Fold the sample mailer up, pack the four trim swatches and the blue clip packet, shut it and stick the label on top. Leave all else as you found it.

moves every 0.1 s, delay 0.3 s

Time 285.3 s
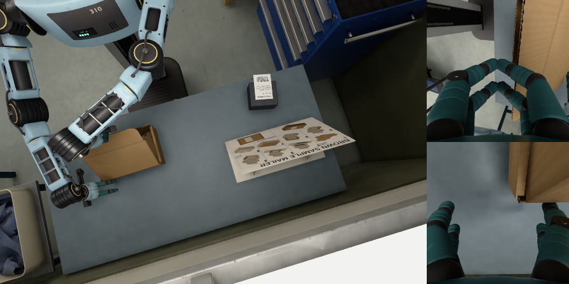C583 R382758226501600499596500529112t518435631i519566631m481566631r481434631e348696295 L405704282491594534528535410000t518505631i519494631m481494631r481506631e455665325

L498518514497500499500
L498519514497500499500
L497523514495500498500
Ri500500499 L496526515492500498500
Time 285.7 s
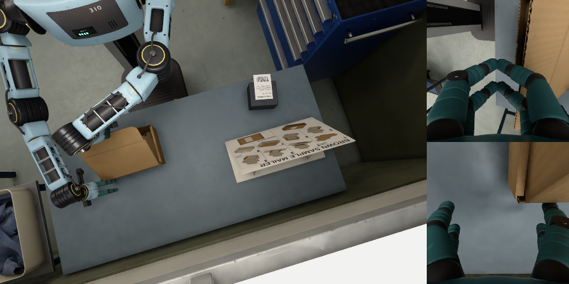C583 R382758227501600499596500529112t518435631i519566631m481566631r481434631e348695296 L404709287491594532528533410000t518504631i519493632m481494631r481505631e460667325

L496526515491500498500
L497523512492500498500
L499516507
hold
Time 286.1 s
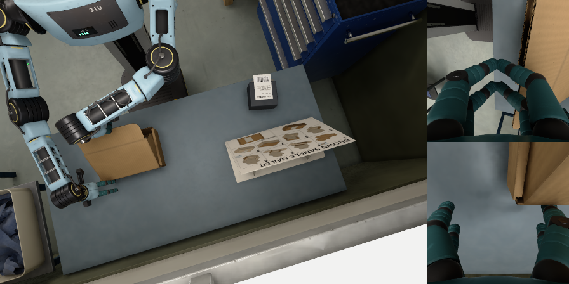C583 R382758227501600499596500528112t518435631i519564632m481566631r481434631e349695295 L402716291493597524528525407000t518504631i519493632m481493631r481503630e466670325

Ri500504499 L500505500
Ri500504498
hold
Ri500505498
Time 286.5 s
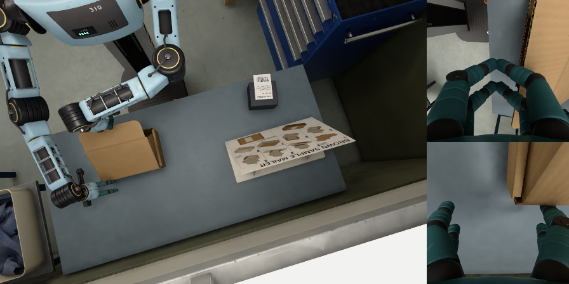C583 R382758226501600499596500528112t518435631i519563632m481566631r481434631e349695295 L402721294495598518529519406000t518504631i519493632m481492632r481503630e468671326

L500504497
L499505495
Ri500505498 L497508493500500500500
Ri500506498 L496510491
Ri500507497 L496514492499500499500
Ri500508497 L496518494497500499500
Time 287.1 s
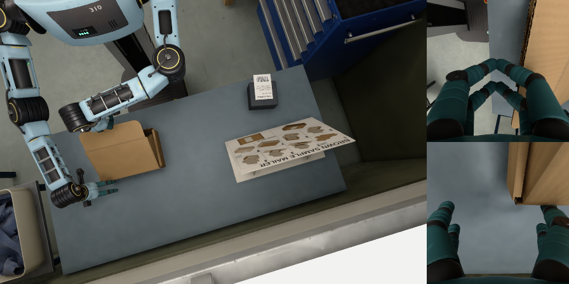C583 R382758226501600499596500528112t518435631i519564632m481566631r481434631e349695295 L401721294495598518529519406000t518503630i519492632m481492632r481502630e467671325

L496522498494500498500
Ri500509497 L495526503493500498500e500505500
Ri500509496 L496523505493500498500
L497515504
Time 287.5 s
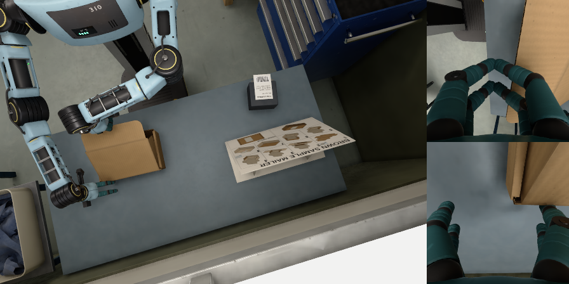C583 R382758226501600499596500527112t518435631i519563632m481566631r481434631e349695295 L400725292496599516529516406000t519502630i519491632m481490633r481500629e466673325

hold
hold
hold
hold
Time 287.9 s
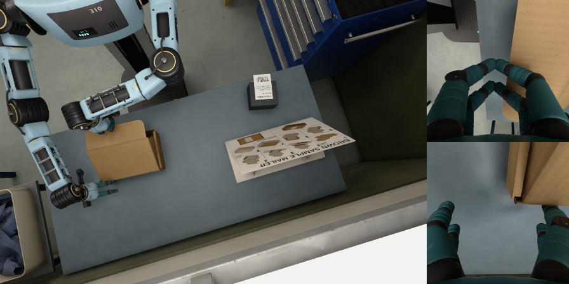C583 R382758226501600499596500528112t518435631i519566631m481566631r481434631e348695295 L398731293498600509529509405000t518503630i519492632m481490632r481501629e466673325

L501502501494500499500
L501505501488500497500
L501508501484500495500
Ri500505498 L501510500482500495500
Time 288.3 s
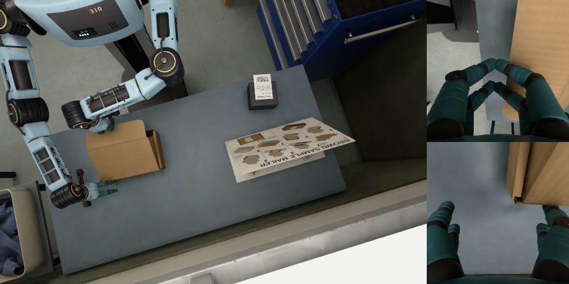C583 R382758226501600499596500528112t518435631i519567631m481566631r481434631e348696295 L398732293498600508529508405000t518503630i519492632m481490632r481501629e466673325

L501513498483500495500
L502514496485500496500
L503516493487500496500
Ri500504498 L503516491489500497500
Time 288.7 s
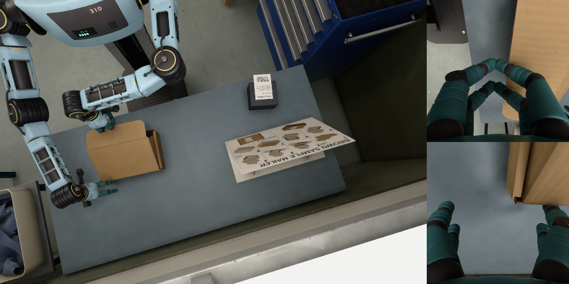C583 R382758226500600499596500528112t518435631i519567631m481566631r481434631e348695295 L398735293504599489529489405000t518503630i519492632m481490632r481501629e467672325

L503516490491500497500
L504514489493500498500
Ri500504498 L503510492495500499500
hold
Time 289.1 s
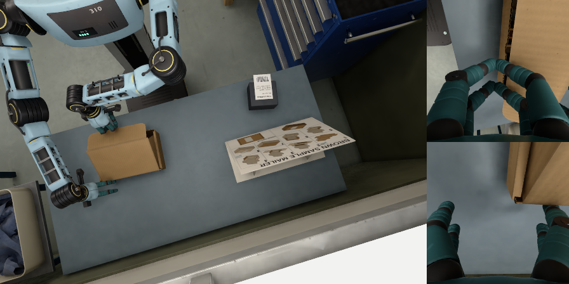C583 R382758226501600499596500528112t518435631i519567631m481566631r481434631e348695295 L399740290508597477528475407000t518503630i519492632m481490632r481501629e466672325

hold
hold
Ri500503499
hold
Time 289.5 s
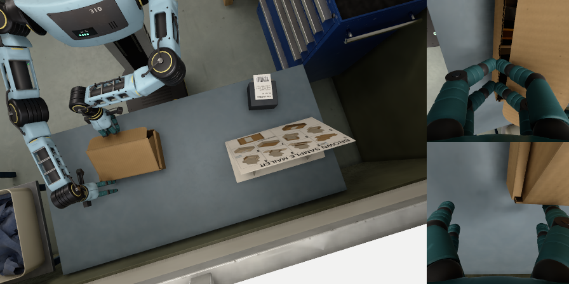C583 R382758226501600499596500528112t518435631i519567631m481566631r481434631e348696295 L400742288509596473528471408000t518503630i519492632m481490632r481501629e466673325

L501501499499500500500
L502504495498500499500
L503506491496500499500
L504508488494500498500
Ri500502499 L504509487493500498500
L504509486491500497500
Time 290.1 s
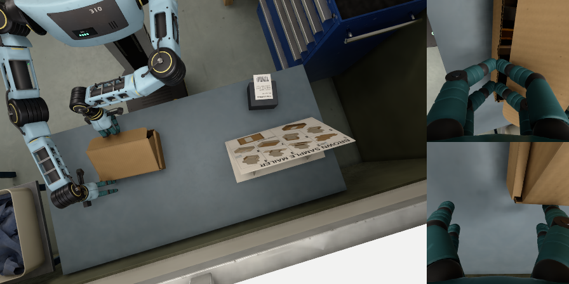C583 R382758226501600499596500528112t518435631i519567631m481566631r481434631e348696295 L400743287509595471528469409000t518503630i519492632m481491632r481501629e466673325

L504507485489500497500
L504506485487500497500
L504504487487500497500e493497499
L503503489489500497500
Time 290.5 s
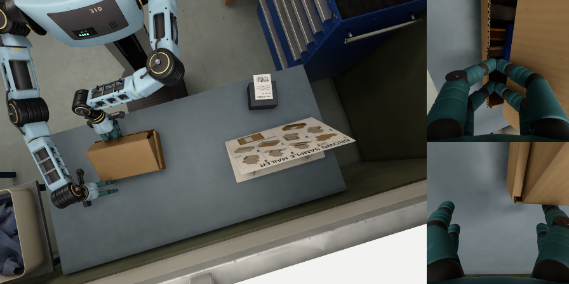C583 R382758226501600499596500528112t518435631i519566631m481566631r481434631e348696295 L401746282512592462527460412000t518503630i519492632m481491632r481501629e464674325

L503501492492500497500
L502500495
Ri500502499
L501500500499500500500
